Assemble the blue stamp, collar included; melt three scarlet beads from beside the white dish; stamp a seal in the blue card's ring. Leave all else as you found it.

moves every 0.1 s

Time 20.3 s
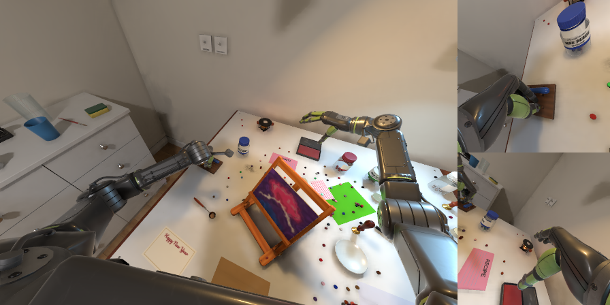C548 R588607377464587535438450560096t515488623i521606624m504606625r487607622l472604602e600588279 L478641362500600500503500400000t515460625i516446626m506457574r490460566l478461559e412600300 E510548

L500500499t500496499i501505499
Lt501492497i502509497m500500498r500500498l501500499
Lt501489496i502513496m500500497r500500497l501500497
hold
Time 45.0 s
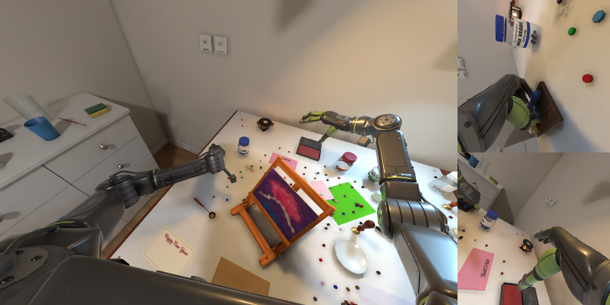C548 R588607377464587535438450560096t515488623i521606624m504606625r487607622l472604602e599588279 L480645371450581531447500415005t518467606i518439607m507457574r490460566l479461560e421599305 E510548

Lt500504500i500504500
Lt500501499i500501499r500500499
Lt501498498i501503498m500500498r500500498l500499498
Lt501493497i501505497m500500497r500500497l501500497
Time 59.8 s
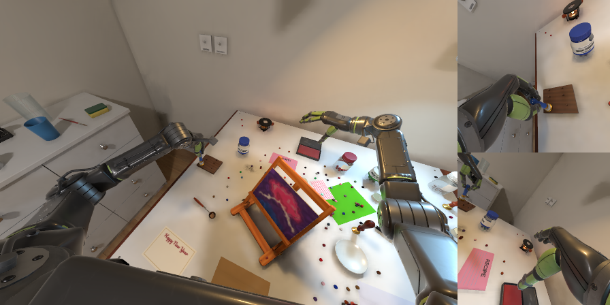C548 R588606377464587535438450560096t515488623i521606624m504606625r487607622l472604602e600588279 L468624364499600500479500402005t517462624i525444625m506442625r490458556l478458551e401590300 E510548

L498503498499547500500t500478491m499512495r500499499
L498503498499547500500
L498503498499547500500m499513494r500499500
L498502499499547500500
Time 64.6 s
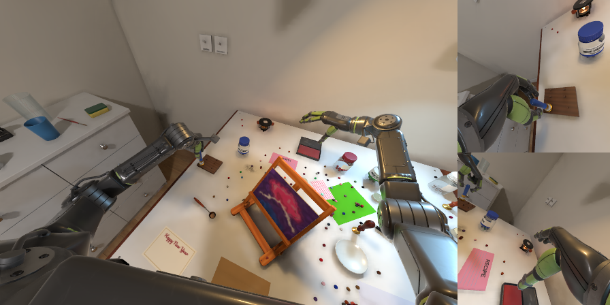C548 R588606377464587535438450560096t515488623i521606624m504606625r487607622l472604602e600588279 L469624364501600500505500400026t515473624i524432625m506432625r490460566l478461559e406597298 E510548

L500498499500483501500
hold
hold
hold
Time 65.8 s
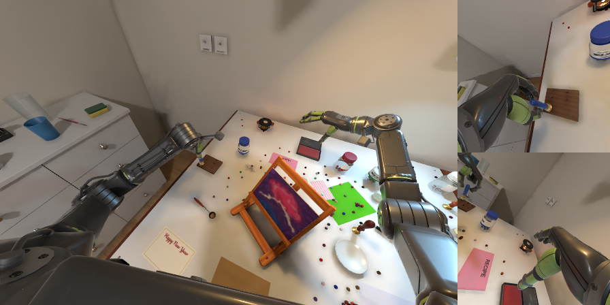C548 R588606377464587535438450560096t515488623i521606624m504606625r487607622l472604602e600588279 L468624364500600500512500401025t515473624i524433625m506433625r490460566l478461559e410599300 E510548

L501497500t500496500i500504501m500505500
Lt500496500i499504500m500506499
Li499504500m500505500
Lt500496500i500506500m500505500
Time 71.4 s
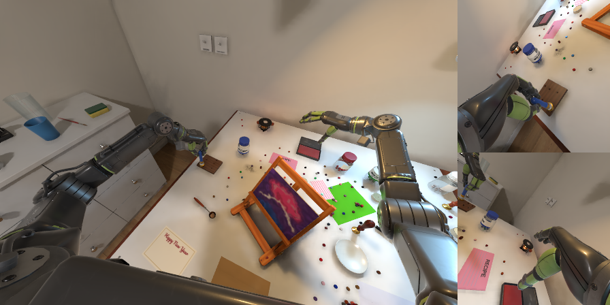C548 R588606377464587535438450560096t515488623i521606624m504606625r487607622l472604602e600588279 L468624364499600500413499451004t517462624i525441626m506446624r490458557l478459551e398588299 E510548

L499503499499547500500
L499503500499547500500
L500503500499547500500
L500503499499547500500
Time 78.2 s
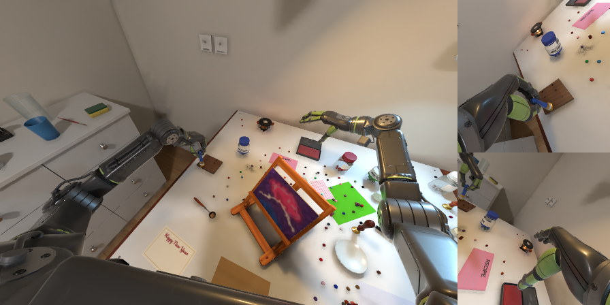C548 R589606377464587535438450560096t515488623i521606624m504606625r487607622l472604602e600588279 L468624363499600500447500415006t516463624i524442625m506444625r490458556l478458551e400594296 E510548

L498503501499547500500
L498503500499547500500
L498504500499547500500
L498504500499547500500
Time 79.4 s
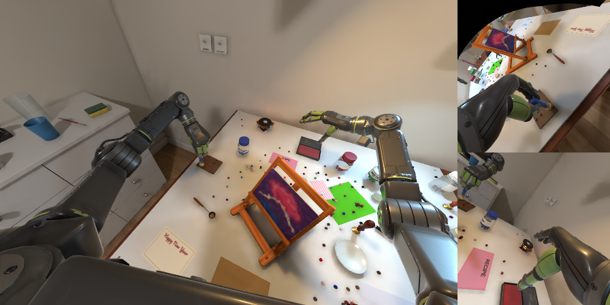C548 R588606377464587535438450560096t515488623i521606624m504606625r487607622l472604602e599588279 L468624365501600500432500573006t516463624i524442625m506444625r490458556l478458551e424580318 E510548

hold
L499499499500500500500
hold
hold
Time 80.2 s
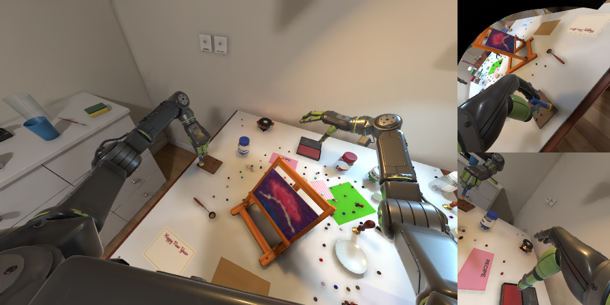C548 R588606377464587535438450560096t515488623i521606624m504606625r487607622l472604602e600588279 L468624364501600500432500573006t515463624i524442625m506443625r490458556l478458551e424580318 E510548

L499503499500500501500t500501500i500499500m500499500
Lt500503500i500496500m500496500
Lt500505500i500495500m500493501
Lt500509500i500491499m500489500r500502503l500501501
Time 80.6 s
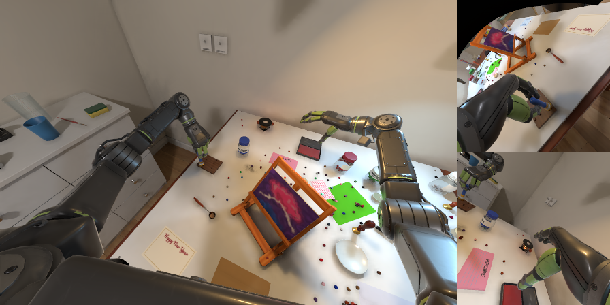C548 R588606377464587535438450560096t515488623i521606624m504606625r487607622l472604602e600588278 L468625364500600500432500573015t515468624i524437626m506438625r490458556l478458551e425580318 E510548

Lt500507500i500493499m500492500r500502506l501502505
L499498498i500496500m500496500r500502505l500502504
hold
Lr500500502l500501505
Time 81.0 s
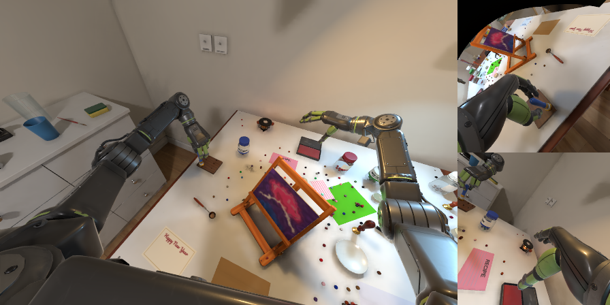C548 R588606377464587535438450560096t515488623i521606624m504606625r487607622l472604602e600588278 L468625364500600500432500573027t515473624i524432625m506432625r490460561l478461555e424580318 E510548

Li500501500r500500502
Lr500500502
L500499499500495500500r500500502
L500500499501475500500r500500502
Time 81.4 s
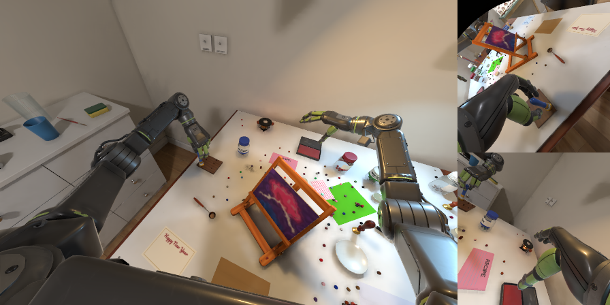C548 R588606377464587535438450560096t515488623i521606624m504606625r487607622l472604602e600588278 L468625364500600500430500571027t515474624i524433625m506432625r490460564l478461559e424580318 E510548

L499500499501454501500r500500502
L498499498501445500500
L498498498501444499500
L499498498501445499500
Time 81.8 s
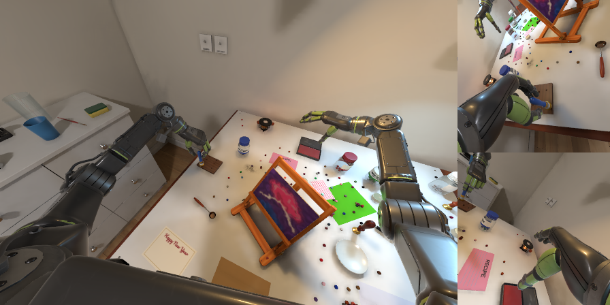C548 R589606377464587535438450560096t515488623i521606624m504606625r487607622l472604602e600588278 L468625364498600500400498495027t515474624i524433625m506432625r490460566l478461559e407588306 E510548

L500497498501446499500
L501497498501448499500
L501497498502450499500
L500498498502451499500e501513490
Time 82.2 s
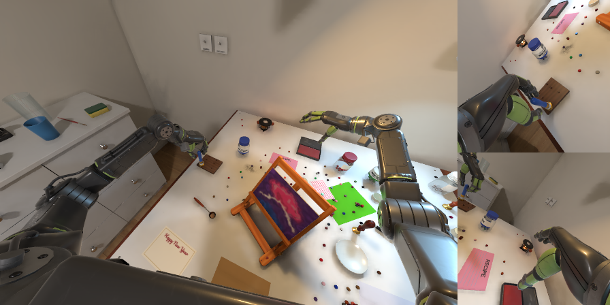C548 R589606377464587535438450560096t515488623i521606624m504606625r487607622l472604602e600588279 L468624364499600500432499427027t515474624i524433625m506432625r490460566l478461559e398591296 E510548

L501498498501450499500
L501498498500448500500
L501497498501446500500
L501498497501457500500
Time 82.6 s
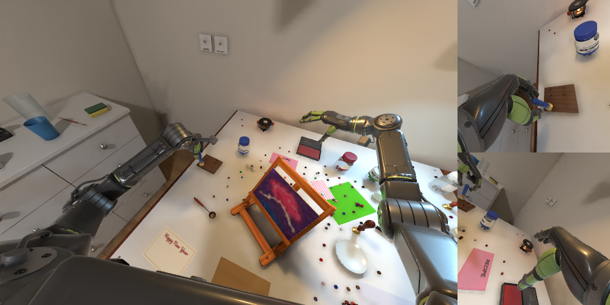C548 R588606377464587535438450560096t515488623i521606624m504606625r487607622l472604602e600588279 L468623363500600501501501400027t515474624i524433625m506432625r490460566l478461559e406599297 E510548

L501499497500478501500
hold
hold
hold
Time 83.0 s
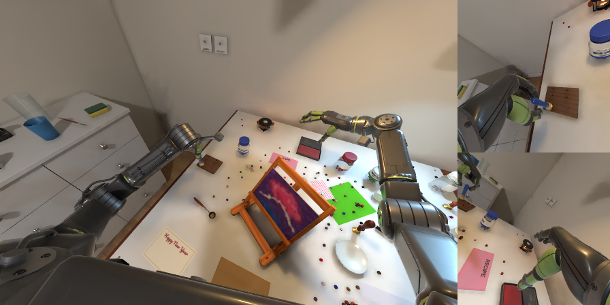C548 R588606377464587535438450560096t515488623i521606624m504606625r487607622l472604602e600588279 L468624363499600500512500401027t515474624i524433625m506432625r490460566l478461559e411601298 E510548

hold
L501499500t500496500i500505500m500505500
L502499501
Li500505500m500505500
Lt500497500i500505500m500505500
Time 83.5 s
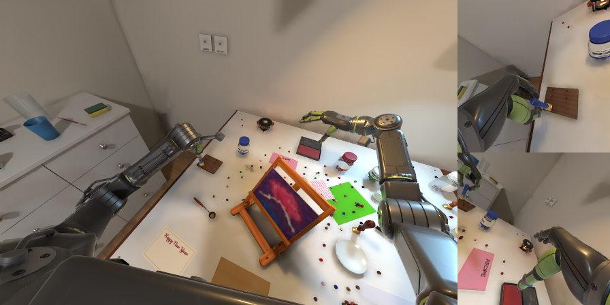C548 R588606377464587535438450560096t515488623i521606624m504606625r487607622l472604602e600588279 L468624363499600500512500401018t515470624i524437625m506437625r490460566l478461559e412601299 E510548

Li500505500m500505500
Lt500497501i500505500m500505500
L500499501t500497501i500505500m500505500
L501499502t500496500i500505500m500505500
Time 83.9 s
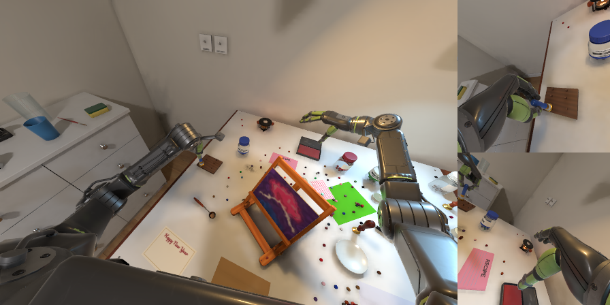C548 R588606377464587535438450560096t515488623i521606624m504606625r487607622l472604602e600588279 L469624364499600500512500401011t515468625i524443626m506442626r490460566l478461559e412601299 E510548

L502499501t500500499i499506500m500501500
Lt500493498i499503499m500503498
Lt501484495i498505497m499506496r500499498l501499498
Lt502476492i498508496m499509495r500500497
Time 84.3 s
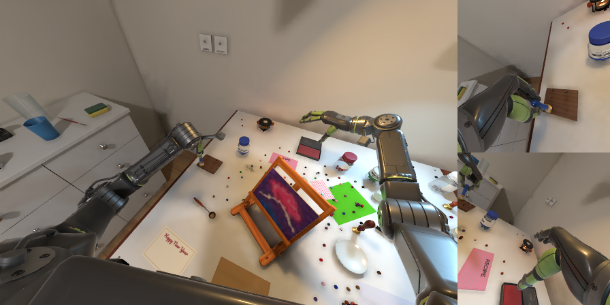C548 R588606377464587535438450560096t515488623i521606624m504606625r487607622l472604602e600588279 L469624364499600500512500401008t515467624i524445626m506444625r490460565l479461559e413601299 E510548

Lt502482494i498507497m499508496l501499497
Li498508497r500500497
Lt501485495r500500497l500500498
Ll500500498
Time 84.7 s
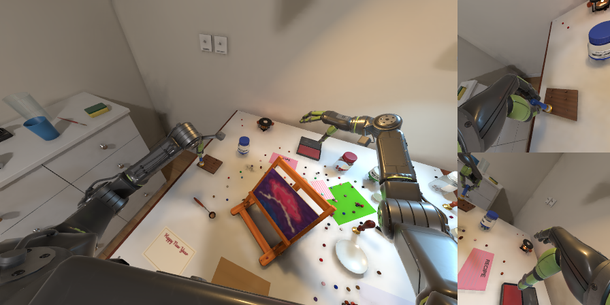C548 R588606377464587535438450560096t515488623i521606624m504606625r487607622l472604602e600588279 L469624364499600500512500401006t515465624i524444626m505444625r490460562l479460556e413601299 E510548

Lr500500497l500500498
hold
L500498501i498509496r500499497l500499498
L501498503
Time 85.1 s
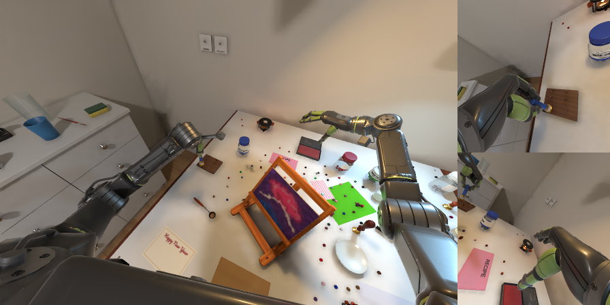C548 R588606377464587535438450560096t515488623i521606624m504606625r487607622l472604602e600588279 L469623365499600500512500401006t515465624i524445625m505444625r490459558l479460553e413601299 E510548

L503498504t501484494l500499498
L503499504r499499498l500499498
L501499503
hold
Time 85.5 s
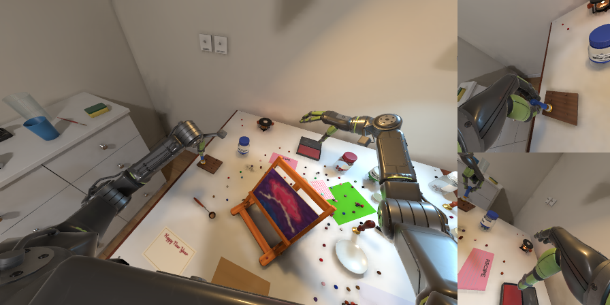C548 R588606377464587535438450560096t515488623i521606624m504606625r487607622l472604602e600588279 L470624366499600500512500401006t515465624i524445625m505444625r490458556l478458551e414601300 E510548

Lm500509496r500498499
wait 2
L500500498
L500502498500502500500
L499502499500518500500t500483495i498509497
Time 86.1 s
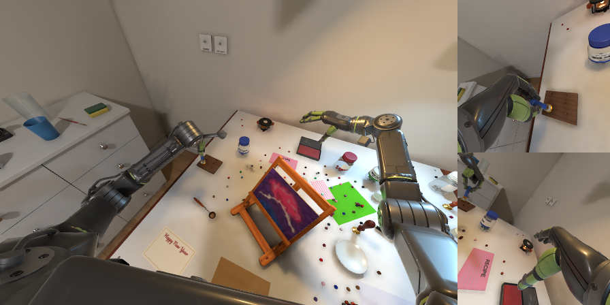C548 R588606377464587535438450560096t515488623i521606624m504606625r487607622l472604602e600588279 L470624366499600500511500401006t515465624i524445625m505444625r490457556l478458551e414601300 E510548

L499502499499536500500t500482494i498510496
L498502499499545500500t501480493i497511496m500510495
L498502499499547500500t501479492m500511495
L498503499499547499500
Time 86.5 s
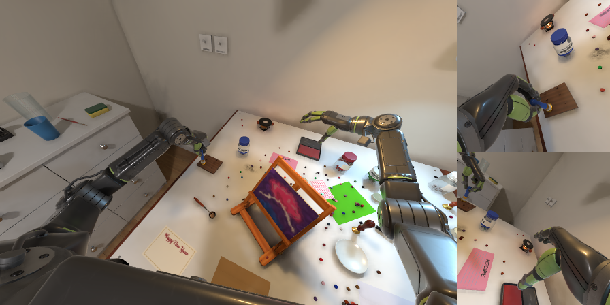C548 R589606377464587535438450560096t515488623i521606624m504606625r487607622l472604602e600588279 L470624366498600500453499412005t515465624i524445625m505444625r490457556l478458551e403595298 E510548

L499503499499547499500i497511495
L499503499499547500500
L498504500499547500500
L499504499499547500500
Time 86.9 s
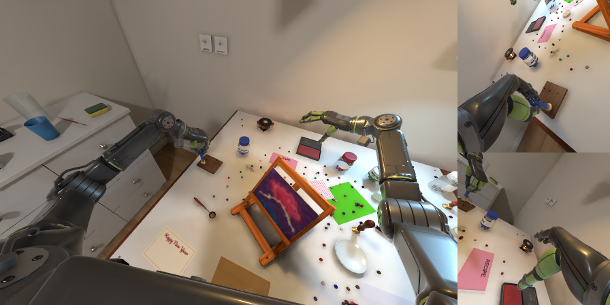C548 R588606377464587535438450560096t515488623i521606624m504606625r487607622l472604602e600588279 L470624366498600501407499463005t515465624i523445625m505444625r490457556l478458551e402589302 E510548

L499503499498547500500
L499504499498547500500
L499504498499547500500
L499504498499547500500
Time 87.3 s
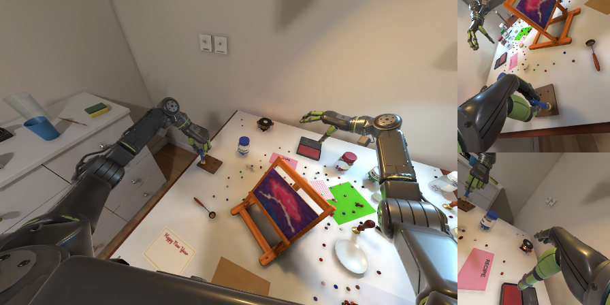C548 R588606377464587535438450560096t515488623i521606624m504606625r487607622l472604602e600588279 L470624367499600501405499530005t515465624i523445625m505444625r490457556l478458551e414585312 E510548

L499503499499548501500
L499503499499537501500
L499503498499518501500
L499503498
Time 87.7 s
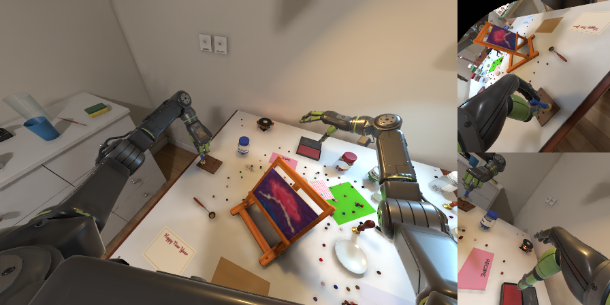C548 R588606377464587535438450560096t515488623i521606624m504606625r487607622l472604602e599588279 L469624366500600501431499573005t515465624i523445625m505444625r490457556l478458551e427579319 E510548

Lt500479492
hold
L499499499500500500500
hold
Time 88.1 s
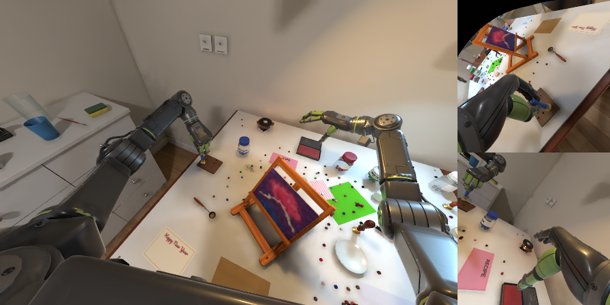C548 R588606377464587535438450560096t515488623i521606624m504606625r487607622l472604602e600588279 L470624367499600501432499573006t515465624i523445625m505444625r490457556l478458551e427578320 E510548

hold
hold
L499499498
hold
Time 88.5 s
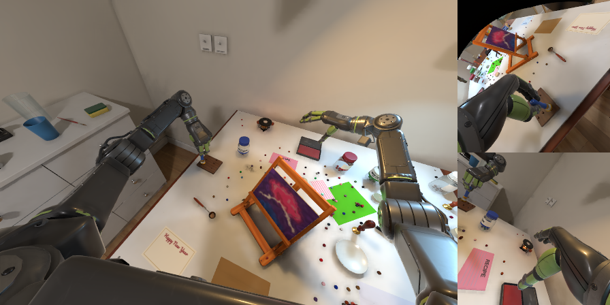C548 R588606377464587535438450560096t515488623i521606624m504606625r487607622l472604602e600588278 L470624366499600501432499573006t515465624i523445625m505444625r490457556l478458551e427578319 E510548

L500499499
hold
hold
L499500499t499489496i499506498m500506497
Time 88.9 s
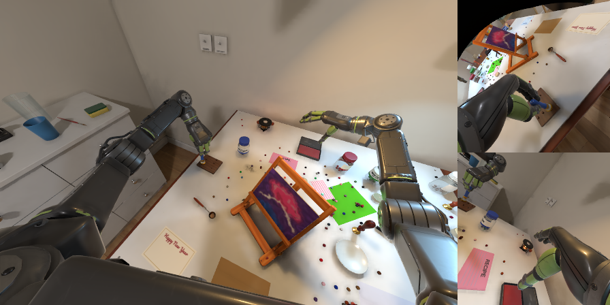C548 R588606377464587535438450560096t515488623i521606624m504606625r487607622l472604602e600588278 L470624366499600501432499573006t515465624i523445625m505444625r490457556l478458551e427578319 E510548

L499502498t501500500i500501500m500501500
Lt500502500i500498500m500498500
L499502498t500504500i500496500m500495500
Lt500508500i501489500m500489500r500501502l500501501
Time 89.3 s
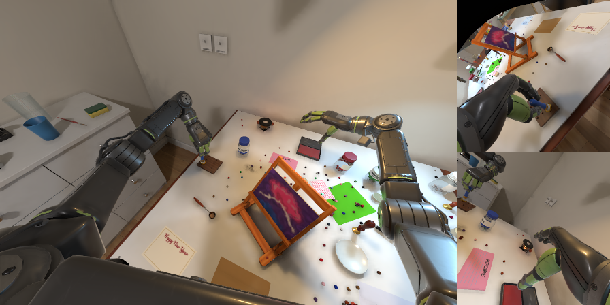C548 R588606377464587535438450560096t515488623i521606624m504606625r487607622l472604602e600588278 L470625366499600500432499573012t515468624i523442625m505441625r490457556l478458551e427579319 E510548

Lt500509500i500488500m501489500r500504503l501503503
Lt500505500i500492500m501493500r500501505l501502505
Lt500501500m501498500r500501504l500501503
Lr500500507l500500502
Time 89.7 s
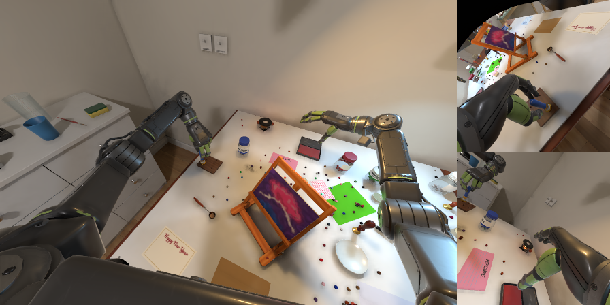C548 R588606377464587535438450560096t515488623i521606624m504606625r487607622l472604602e600588278 L469625366499600501432499573028t515475624i524432625m506432625r490459561l478461555e427579319 E510548

Lt500499500r500501505l500500502
hold
Lr500500502
L500499500500488500500l500500502
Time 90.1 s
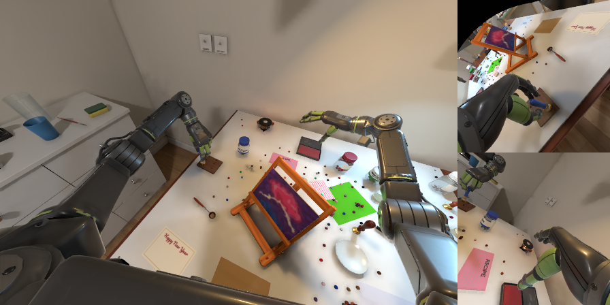C548 R588606377464587535438450560096t515488623i521606624m504606625r487607622l472604602e600588278 L470625366499600500430499572027t515474624i524432625m506432625r490460566l478461557e427579319 E510548

L499500500500465500500
L498500500500449499500
L497498499500445499500l501500501
L498497499501445500500
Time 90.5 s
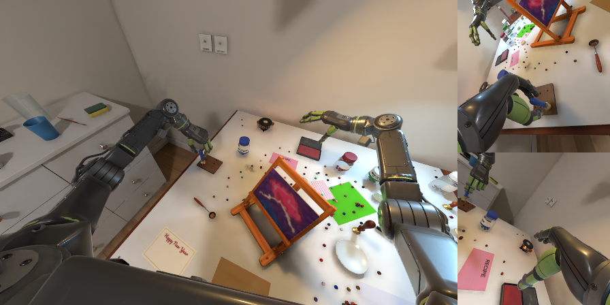C548 R589606377464587535438450560096t515488623i521606624m504606625r487607622l472604602e600588278 L469624366499600499400499507027t515474624i524432625m506432625r490460566l479461559e412587310 E510548

L499498499501445500500
L500498499501447499500
L500498498501450499500
L500497498501451500500
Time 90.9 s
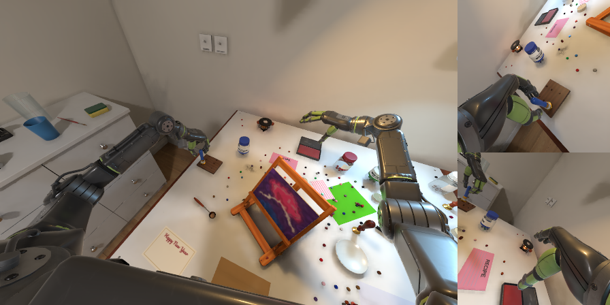C548 R589606377464587535438450560096t515488623i521606624m504606625r487607622l472604602e600588279 L469624366499600499418499442027t515474624i524432625m506432625r490460566l479461559e401591299 E510548

L500498498501450500500e505514493
L501498498501449500500
L502498498501447500500
L502497498501447500500
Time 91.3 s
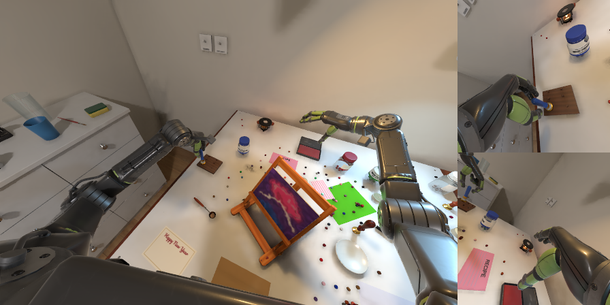C548 R588606377464587535438450560096t515488623i521606624m504606625r487607622l472604602e600588279 L469624366500600500491500400027t515474624i524432625m506432625r490460566l479461559e406597298 E510548

L501498497500465500500
L500499498500486501500
hold
hold
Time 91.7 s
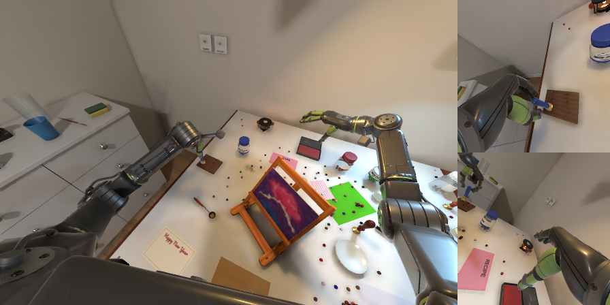C548 R588606377464587535438450560096t515488623i521606624m504606625r487607622l472604602e600588279 L469623365500600500513500401027t515474624i524432625m506432625r490460566l479461559e413601300 E510548

L500499499
hold
hold
L501499499
hold
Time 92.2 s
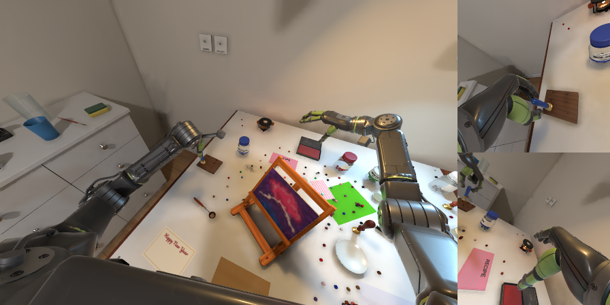C548 R588606377464587535438450560096t515488623i521606624m504606625r487607622l472604602e600588279 L469623365499600500512500401027t515474624i524432625m506432625r490460566l479461559e413601300 E510548

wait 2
Lt500495500i500504500m500505500
hold
Lt500495500i500504500m500505500
Lt500496500i500504500m500505500
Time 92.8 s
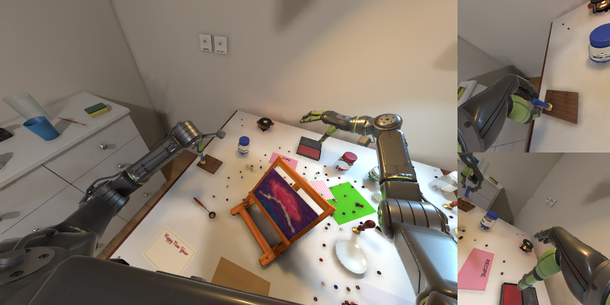C548 R588606377464587535438450560096t515488623i521606624m504606625r487607622l472604602e600588279 L470623365499600500512500401018t515470624i524436625m506437625r490460566l479461559e413601300 E510548

Lt500496500i500504500m500505500
Lt500496500i500504500m500505500
Lt500496500i500504500m500505500
Li500505500m500506500
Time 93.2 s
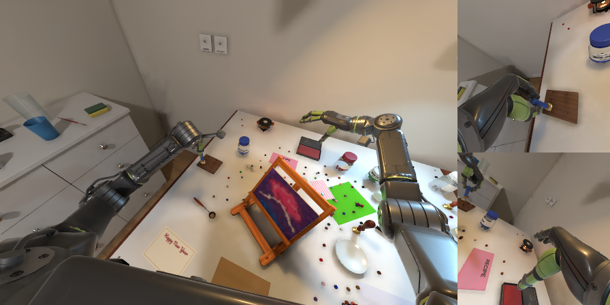C548 R588606377464587535438450560096t515488623i521606624m504606625r487607622l472604602e600588279 L470623365499600500512500401010t515466625i524440625m506442626r490460566l479461559e413601300 E510548

Lt500496499i500501500m500502499
L500500499t501487496i499505498m500505497r500500498l500500499
Lt502478491i498508496m499508494r500500497l500500497
Lt502477491i498510496m499510495
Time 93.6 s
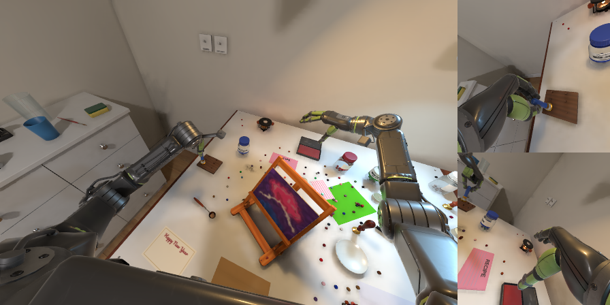C548 R588606377464587535438450560096t515488623i521606624m504606625r487607622l472604602e600588279 L470624365499600500512500401007t515464624i524441625m506444625r490460565l479461559e413601300 E510548

Li497512496m499510495r500500497
L500500500i497514495r500500497l501499498
L500502501500505500500m500507497l501499498
L499502501499522500500i497516494m501503499r500500497l501499498
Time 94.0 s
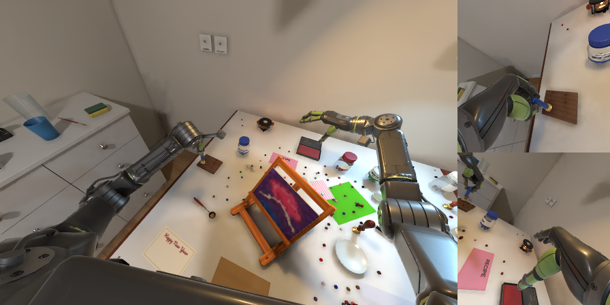C548 R588606377464587535438450560096t515488623i521606624m504606625r487607622l472604602e600588279 L470624366500600500511500401002t515461623i524439626m505449623r490460562l479460555e413601300 E510548

L497503500499538500500r500500497l500500498
L497503499499545500500
L497503499499547500500i496517494m500501500r500499497l500500498
L498503500499547500500
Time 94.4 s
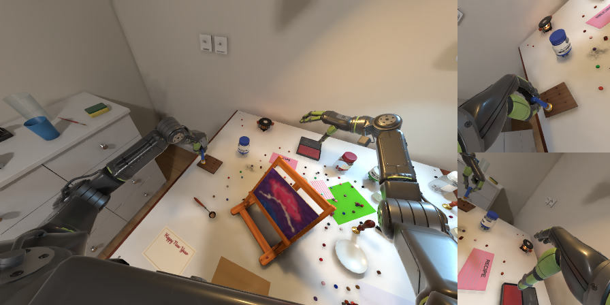C548 R589606377464587535438450560096t515488623i521606624m504606625r487607622l472604602e600588279 L470624366499600499450499414002t516461623i525439626m506450623r490460558l479460553e402594298 E510548

L499503501499547500500
L499503500499547499500r499499499l500499499
L499503500499547499500
L499503499499547500500
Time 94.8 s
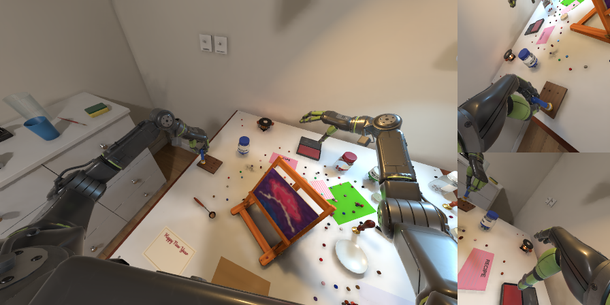C548 R588606377464587535438450560096t515488623i521606624m504606625r487607622l472604602e600588279 L470624367500600499406499465002t516461623i524438626m506450623r490458557l478459551e403589303 E510548

L499503499499547500500t501482493i497518493r500499499l500499499
L500503499499547500500
L501504499500548500500
L501504499500548500500m500499501r500499500
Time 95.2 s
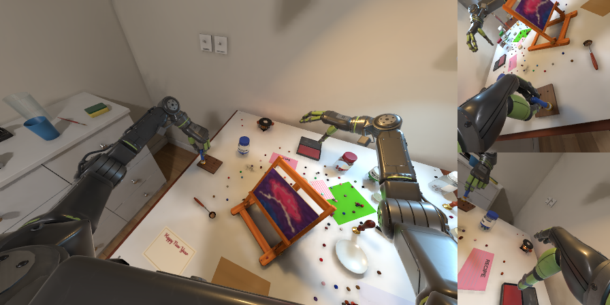C548 R588606377464587535438450560096t515488623i521606624m504606625r487607622l472604602e600588279 L470624367500600500406500534002t516461623i524439626m506450623r490458556l478458551e416584313 E510548

L500503499499547501500
L500503498499533501500
L500502498500514500500
hold
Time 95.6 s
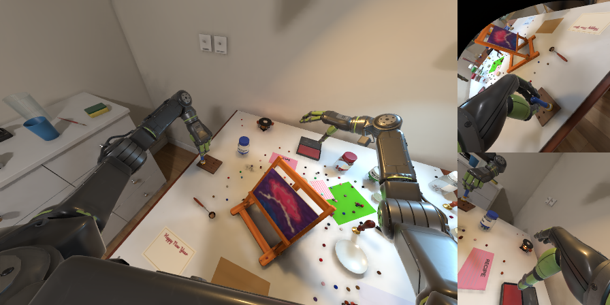C548 R588606377464587535438450560096t515488623i521606624m504606625r487607622l472604602e599588279 L470624367500600500431500573002t515461623i524439626m505450623r490457556l478458550e428578320 E510548

L498503498500501501500
hold
hold
L500499499500500500500i496518493
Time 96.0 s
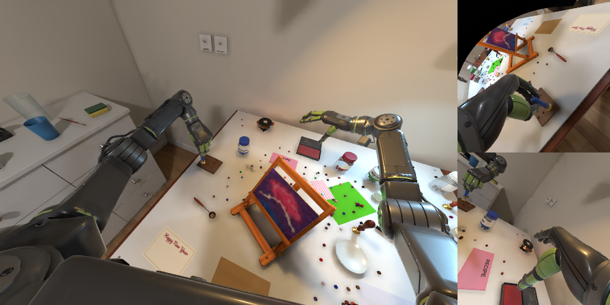C548 R588606377464587535438450560096t515488623i521606624m504606625r487607622l472604602e600588279 L470624367500600500432500573002t515461623i524439626m505450623r490457556l478458550e429578320 E510548

hold
hold
Li498516494m501498501
L499499499
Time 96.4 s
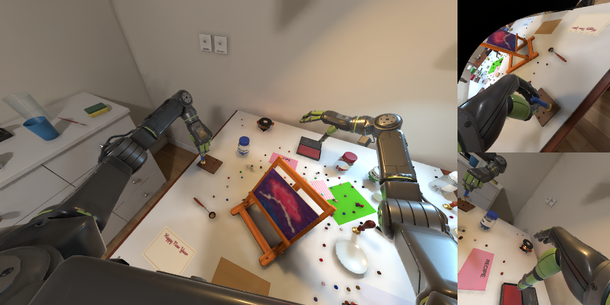C548 R588606377464587535438450560096t515488623i521606624m504606625r487607622l472604602e600588278 L470624367500600499432500573002t515461623i524439626m505450623r490457556l478458550e429578320 E510548

Lt501482493i497518493
Li496519492
hold
Lt501485494i496516494
